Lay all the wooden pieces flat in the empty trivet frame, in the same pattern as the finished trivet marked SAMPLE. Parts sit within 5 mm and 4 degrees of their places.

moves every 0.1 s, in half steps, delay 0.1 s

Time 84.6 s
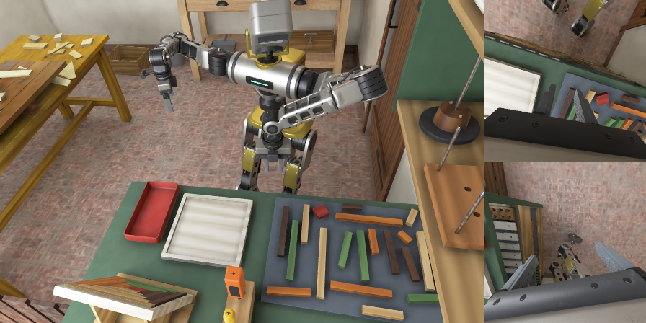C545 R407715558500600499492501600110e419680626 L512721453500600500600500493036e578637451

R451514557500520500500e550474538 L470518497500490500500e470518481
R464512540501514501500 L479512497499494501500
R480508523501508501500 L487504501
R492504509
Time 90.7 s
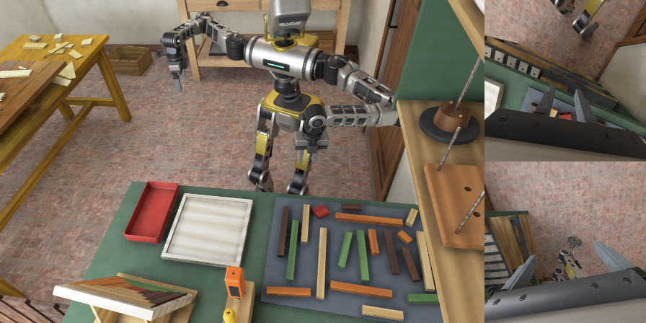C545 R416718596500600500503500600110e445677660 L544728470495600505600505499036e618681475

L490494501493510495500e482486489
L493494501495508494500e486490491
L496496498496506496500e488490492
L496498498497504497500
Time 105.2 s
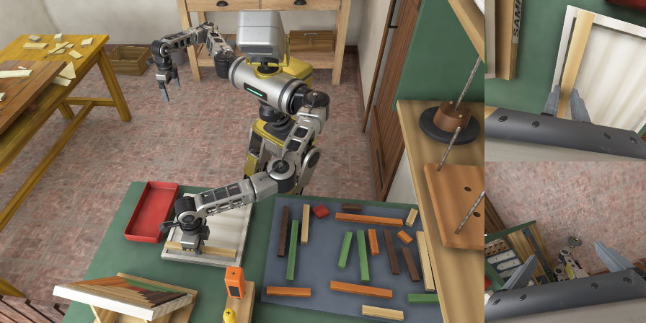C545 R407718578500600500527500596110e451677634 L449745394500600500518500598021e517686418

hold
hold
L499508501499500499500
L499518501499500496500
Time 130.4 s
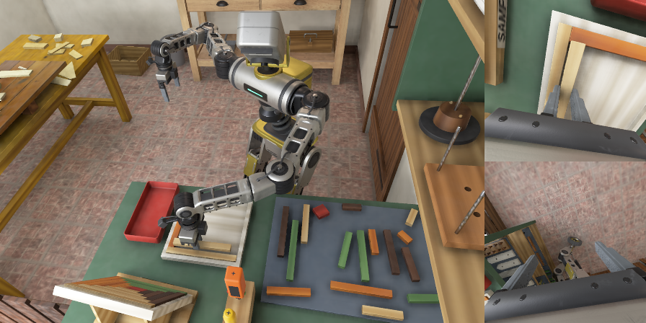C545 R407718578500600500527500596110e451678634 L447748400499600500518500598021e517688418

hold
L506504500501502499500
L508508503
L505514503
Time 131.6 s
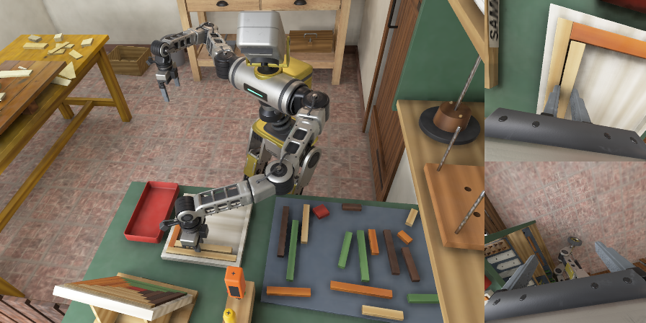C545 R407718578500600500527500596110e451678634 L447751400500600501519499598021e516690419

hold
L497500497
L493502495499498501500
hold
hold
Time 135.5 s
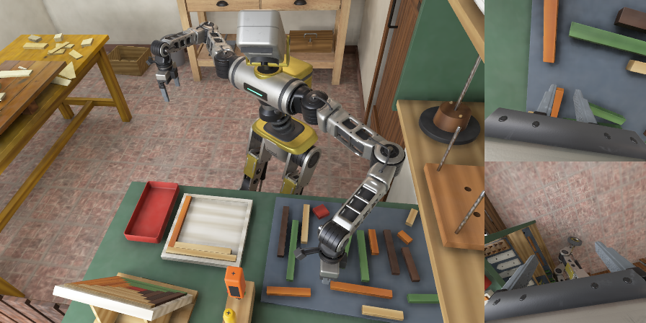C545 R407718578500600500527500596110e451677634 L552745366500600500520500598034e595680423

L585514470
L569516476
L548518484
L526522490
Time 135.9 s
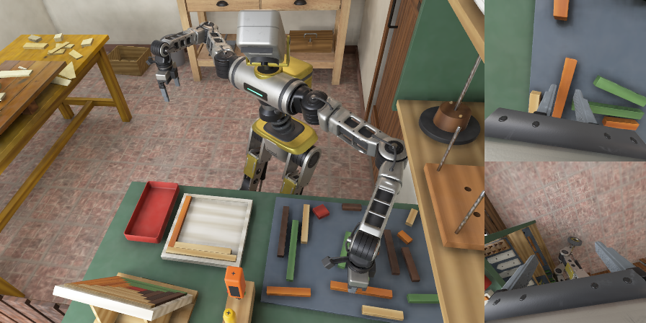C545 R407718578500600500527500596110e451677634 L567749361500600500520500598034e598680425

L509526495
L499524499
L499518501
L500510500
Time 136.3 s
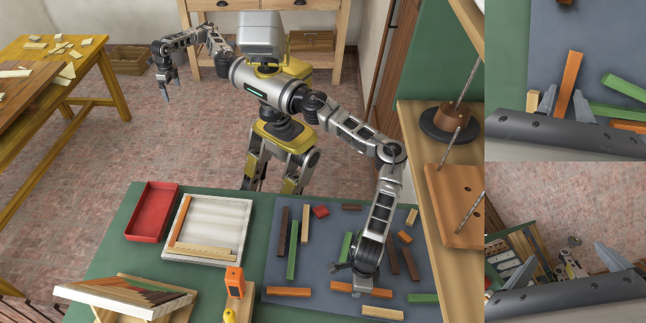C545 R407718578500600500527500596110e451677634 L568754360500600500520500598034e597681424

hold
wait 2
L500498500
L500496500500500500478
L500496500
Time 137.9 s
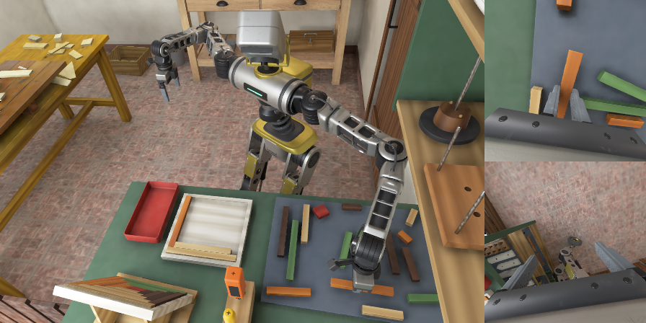C545 R407718578500600500527500596110e451677634 L566747361500600500518500598021e598680425

L437480532500478500500
L423486536500472500500
L417490539500472500500
L417494539501472501500
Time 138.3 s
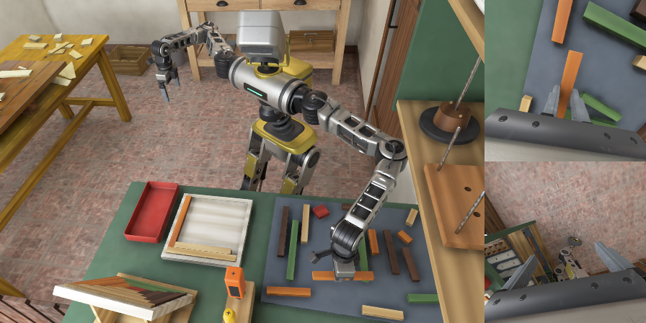C545 R407718578500600500527500596110e451677634 L550743369500600499499501600021e597680424

L414498539501470501500
L414500539500470500500
L414498542501470499500
L412496543501470501500e459500475
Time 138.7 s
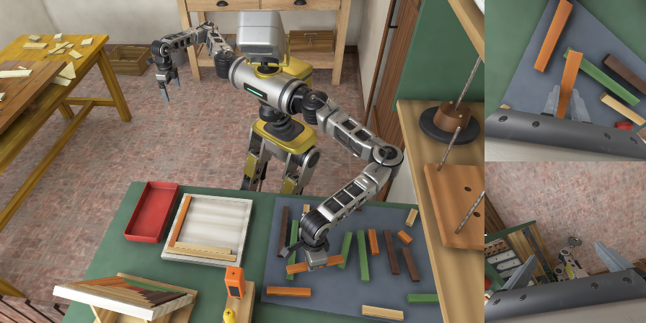C545 R407718578500600500527500596110e451677634 L531743378501600500476500597021e590682420

L411498544501472501500e453498475
L411500544500472500500
L410502543500470500500
L410500540500470500500
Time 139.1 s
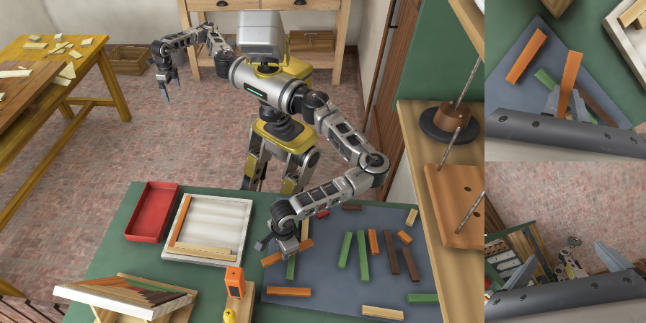C545 R407718578500600500527500596110e451677634 L511743388500600500455500590021e578683414

L414500539500470500500
L416500537500470500500
L416500537500470500500
L415502540499470501500e427502490
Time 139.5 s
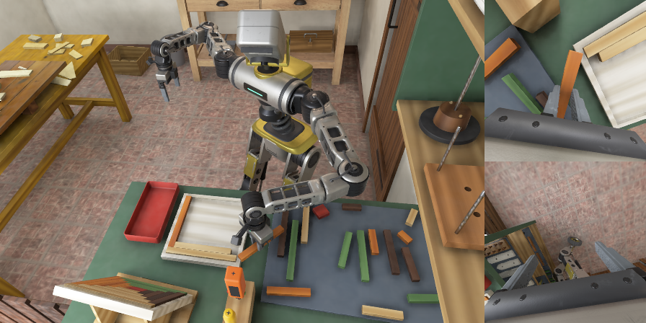C545 R407718578500600500527500596110e451677634 L492743396501600500436500577021e562686410

L415502543499472501500
L415502546500472500500
L415500543501470501500
L413500540501470501500
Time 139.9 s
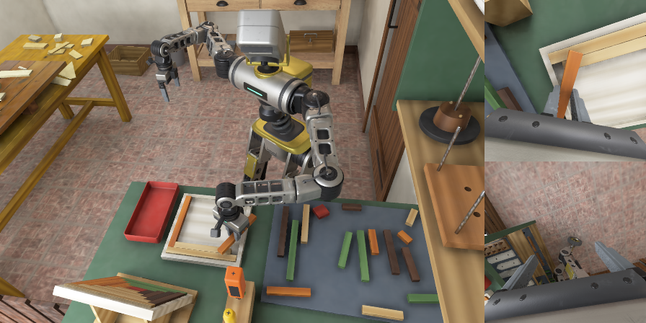C545 R407718578500600500527500596110e451676634 L473743406500600500420500561021e545687410

L411500541500470500500
L411500544499472501500
L411500539499472501500
L412500533500470500500
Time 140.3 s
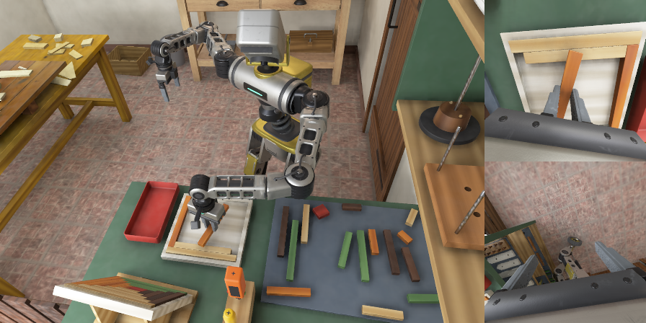C545 R407718578500600500527500596110e451676634 L453744415500600500409500541021e525688415

L416502535500470500500
L420504536499472501500
L436506530499478501500
L456508523499486501500
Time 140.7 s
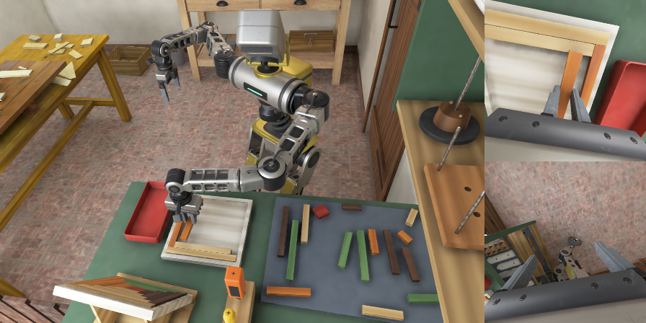C545 R407718578500600500527500596110e451676634 L436744423501600500402501521021e508688424

L478512511
L496514501501498501500
L501510499
L501502499500500500500
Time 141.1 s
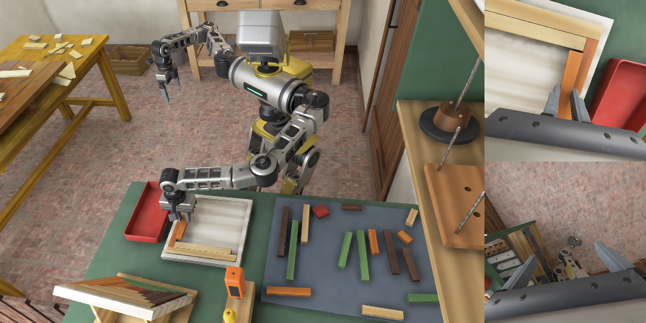C545 R407718578500600500527500596110e451676634 L433747424500600500402500518021e505689426

hold
hold
L501506501
L500514503501500499500
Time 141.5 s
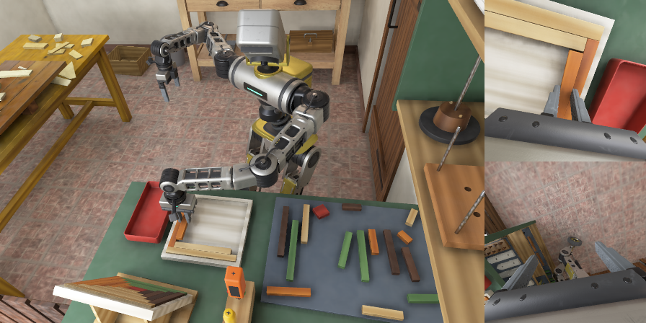C545 R407718578500600500527500596110e451676634 L433747424500600500402500518021e505689426

L499518501
L499516501
L497512497
L495508494
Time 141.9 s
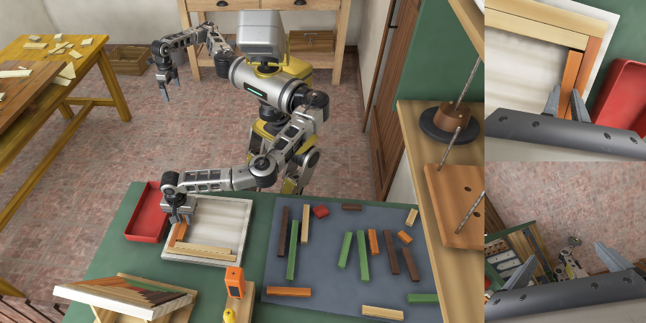C545 R407718578500600500527500596110e451676634 L433751424501600501402501518021e504691427

L492506494
L492502497
hold
hold
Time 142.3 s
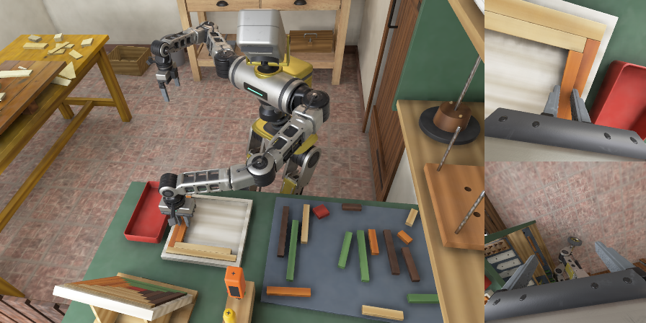C545 R407718578500600500527500596110e451676634 L432751423501600501402501518021e503691429

L497502497500500503514
L497502497500500503509
L499502499500500500500
hold
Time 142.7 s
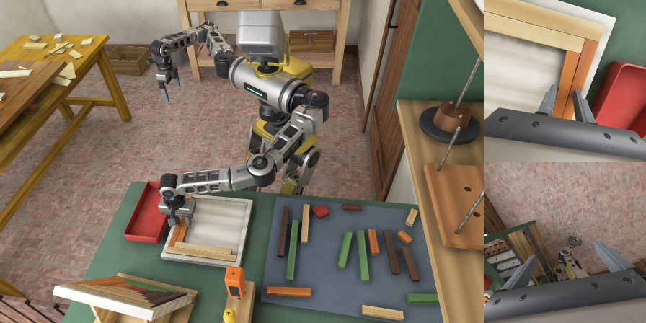C545 R407718578500600500527500596110e451676634 L431751423500600501402500518030e503691429

hold
hold
L501494499
L501486499
L500476500
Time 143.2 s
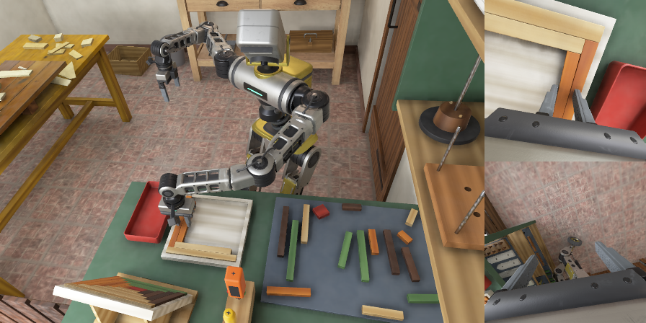C545 R407718578500600500527500596110e451676634 L432750423500600501402500518030e503690428

L504472502500500500503
L524480503
L547490501
L571494501
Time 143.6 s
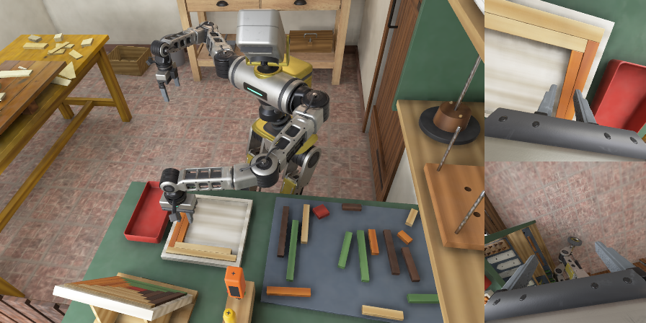C545 R407718578500600500527500596110e451676634 L437746423500600500402500518033e509689423

L588492502
L596494500
L599496500
L598500499
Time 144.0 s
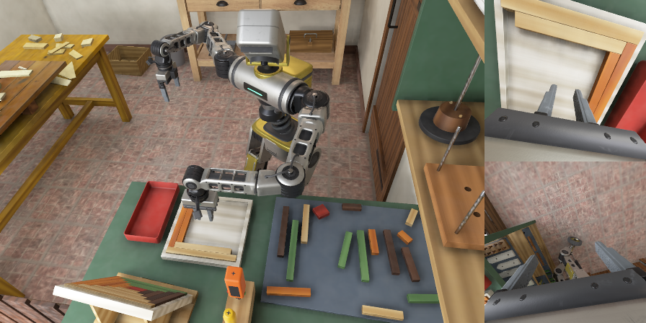C545 R407718578500600500527500596110e451676634 L458744423500600500402500518033e529689413

L598502499
L598500499e595490483
L598498502
L596500503
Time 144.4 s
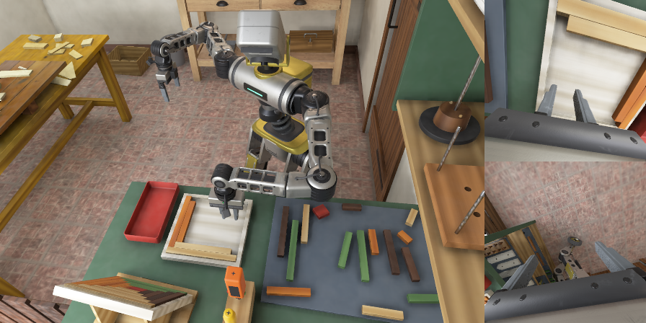C545 R407718578500600500527500596110e451677634 L479744423500600500402500518033e550688410

L596502503
L595504501
L595504501
L597502504499502499500
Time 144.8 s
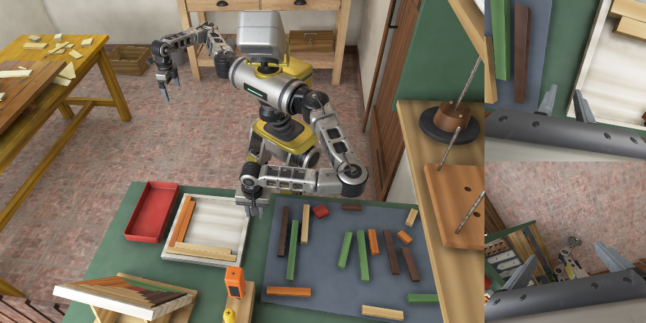C545 R407718578500600500527500596110e451677634 L501745424500600500402500518033e572686412

L602500506
L602502506
L600504505
L596508503
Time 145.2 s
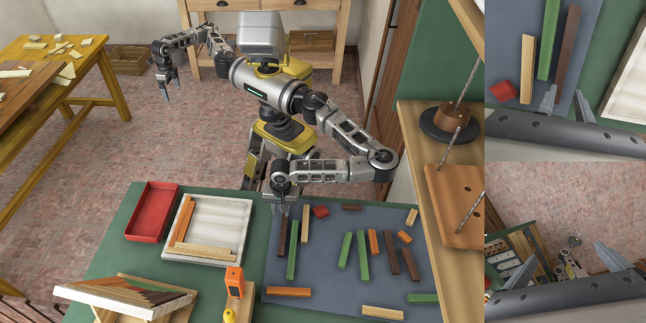C545 R407718578500600500527500596110e451677634 L523745425500600500402500519033e595681423

L592512501
L572516500
L550518499500500500500
L524522497
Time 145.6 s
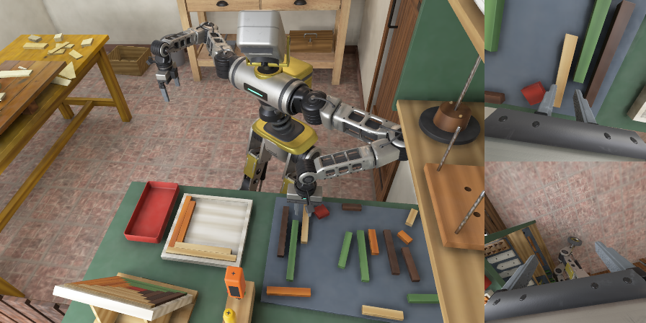C545 R407718578500600500527500596110e451677634 L539748425500600500402500519033e609675436

L506528498
L500524497
L499516499
hold
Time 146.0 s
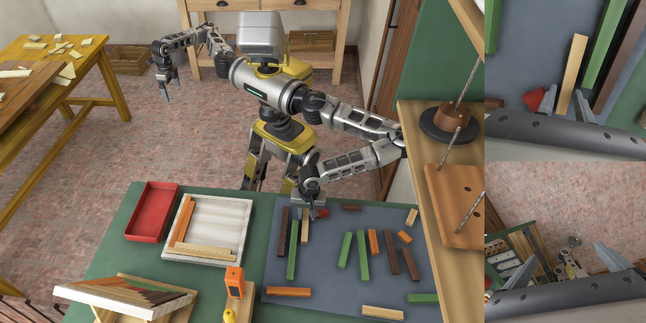C545 R407718578500600500527500596110e451677634 L540753425500600500402500519033e608675435

hold
L500500500
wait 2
L500502500
L499504501500500500479
hold
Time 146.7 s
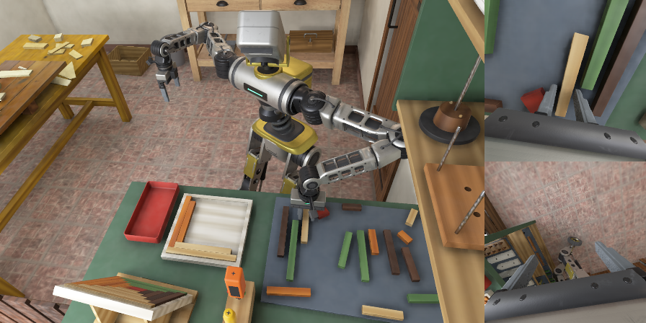C545 R407718578500600500527500596110e451677634 L540754425500600500402500519021e608676435

L500502500
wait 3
L500496500
L500488500
L499474499
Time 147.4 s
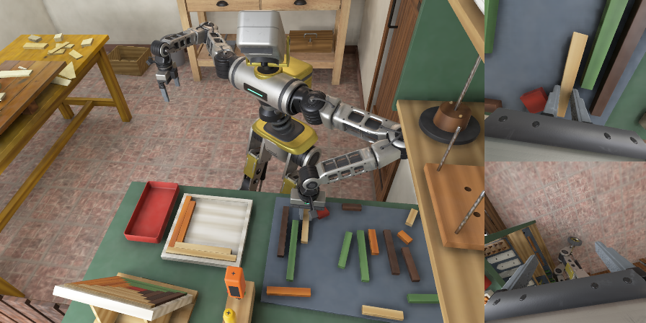C545 R407718578500600500527500596110e451677634 L540753425500600500402500519021e608675435

L496466501500502500500
L482468497500508500500
L468474491500518500500
L451480487500528500500
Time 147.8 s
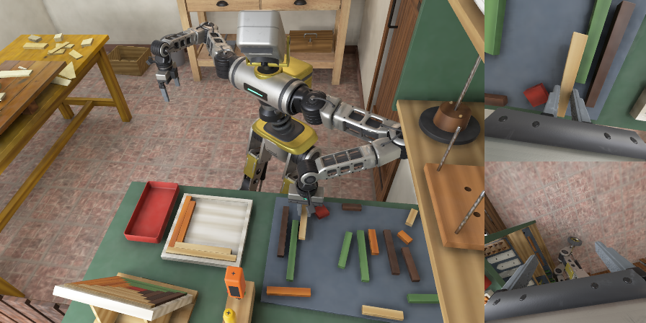C545 R407718578500600500527500596110e451677634 L536746424500600500403500526021e606676433

L437486486500534500500
L432494483500536500500
L435498481500536500500
L435498481500536500500e442514458
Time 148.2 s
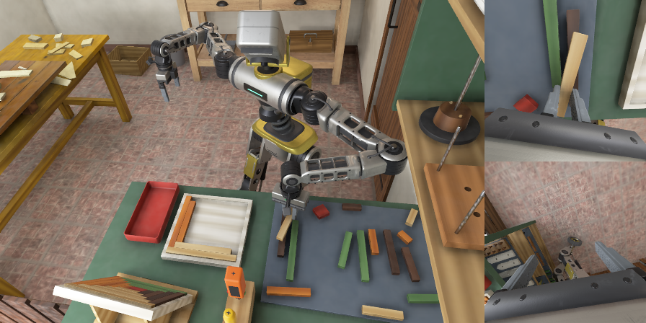C545 R407718578500600500527500596110e451677634 L522744420500600500414500551021e594682422

L434496483499536501500
L434498483499536501500
L436502485500536500500
L433502485500536500500
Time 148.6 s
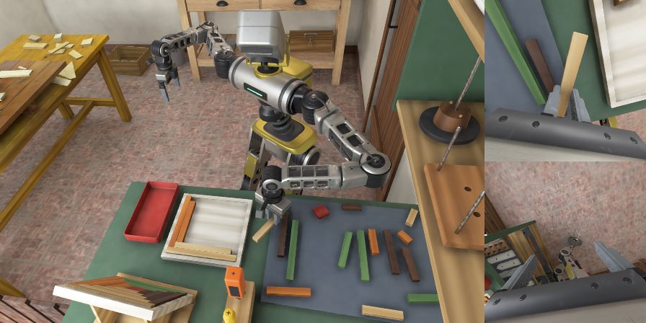C545 R407718578500600500527500596110e451677634 L507744417500600500432500573021e579685415

L430500484500536503500
L430500484500536503500
L430500482500536500500
L429500480500536500500e428500489
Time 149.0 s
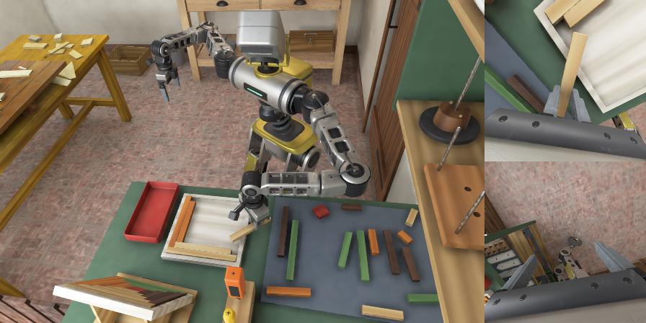C545 R407718578500600500527500596110e451677634 L492744413500600500455500589021e564687411

L427500482499536501500
L432500483499536501500
L434496483499536501500
L434496483499536501500
